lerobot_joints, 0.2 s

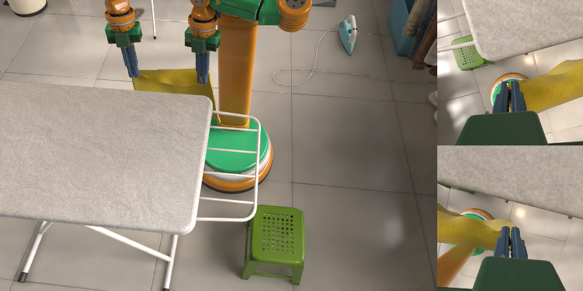R joints 91 90 -112 136 -113 67 -138, 282 -262 892, 19 4 -98, 16 -99 -1, 3. L joints 71 -6 -91 100 59 -95 94, 286 -72 892, 20 -3 -98, -18 -98 -1, 3. Torso joints 822. Camera 944 49 1574, -55 -7 -84, -11 99 -1
{"right_j1.pos": 91.2, "right_j2.pos": 89.8, "right_j3.pos": -112.3, "right_j4.pos": 136.2, "right_j5.pos": -112.9, "right_j6.pos": 66.5, "right_j7.pos": -138.2, "right_grip.pos": 3, "left_j1.pos": 70.6, "left_j2.pos": -6.1, "left_j3.pos": -91.2, "left_j4.pos": 99.9, "left_j5.pos": 59.4, "left_j6.pos": -95.5, "left_j7.pos": 94.3, "left_grip.pos": 3, "t1.pos": 822.3}

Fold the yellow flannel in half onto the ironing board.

{"right_j1.pos": 94.5, "right_j2.pos": 86.9, "right_j3.pos": -107.8, "right_j4.pos": 132.5, "right_j5.pos": -107.9, "right_j6.pos": 69.6, "right_j7.pos": -136.8, "right_grip.pos": 1, "left_j1.pos": 74.5, "left_j2.pos": -6.3, "left_j3.pos": -88.0, "left_j4.pos": 96.8, "left_j5.pos": 60.5, "left_j6.pos": -96.0, "left_j7.pos": 90.0, "left_grip.pos": 0, "t1.pos": 822.3}
